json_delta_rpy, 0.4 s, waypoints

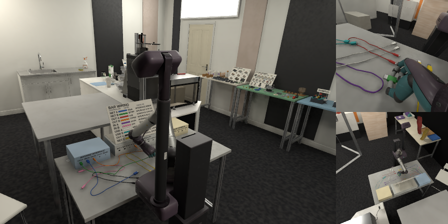R 494 -203 24, 9 -46 -88, -98 -19 0, 4, tips 19 31 107, 19 57 110, 6 43 64, -9 41 57, -21 40 52. Base. Camera -661 619 901, 73 -59 -34, -62 -79 4

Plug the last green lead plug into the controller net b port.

{"arm": {"position": {"x": 5.0, "y": 8.5, "z": 3.9}, "rotation": {"roll": -2.7, "pitch": -0.5, "yaw": 2.0}, "grip": 0.00, "thumb": {"thumb_x": -0.9, "thumb_y": 4.8, "thumb_z": -4.0}, "index": {"index_x": 1.2, "index_y": -10.3, "index_z": -6.2}, "middle": {"middle_x": 0.3, "middle_y": 1.0, "middle_z": -1.2}, "ring": {"ring_x": -1.0, "ring_y": 0.9, "ring_z": -0.7}, "little": {"little_x": -0.1, "little_y": 1.3, "little_z": -1.0}}, "base": {"forward": 0.0, "left": 0.1, "turn_left": 0.0}}
